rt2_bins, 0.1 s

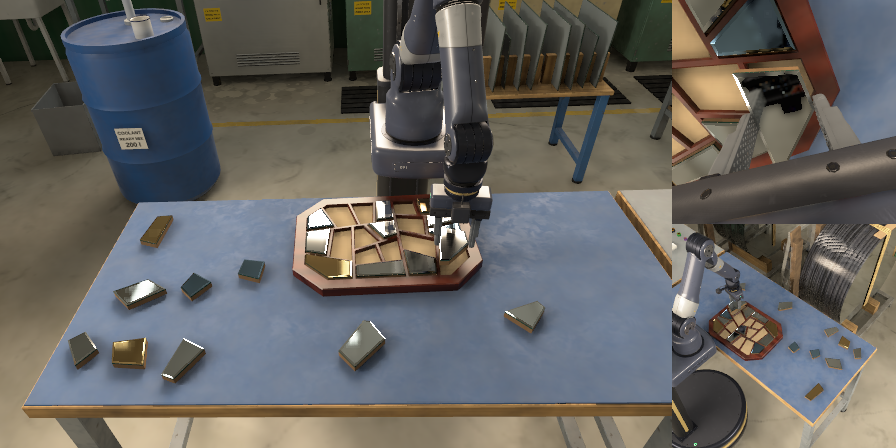R 437 51 65, -1 0 -100, 12 99 0, 57. Base. Camera 1195 -135 722, -78 -5 -63, -3 100 -5

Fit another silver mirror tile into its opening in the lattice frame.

0 128 129 127 128 128 129 144 128 128 128
